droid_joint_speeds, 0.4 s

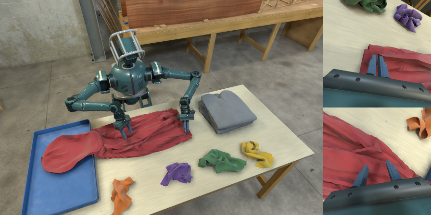R joints 100 41 -88 103 -96 77 20, 527 -119 923, 39 19 -90, 66 -74 13, 50. L joints 80 69 -85 112 -121 50 53, 553 289 842, 68 -17 -71, -6 -98 18, 7. Torso joints 249. Base. Camera 1340 -149 1938, -68 22 -70, 30 95 0

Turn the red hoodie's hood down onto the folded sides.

[0.00, -0.43, 0.02, -0.40, 0.24, 0.09, -0.66, 0.54, -0.01, 0.02, 0.00, 0.05, -0.04, 0.02, 0.06, 0.93, 0.000, 0.000, 0.000, 0.000]
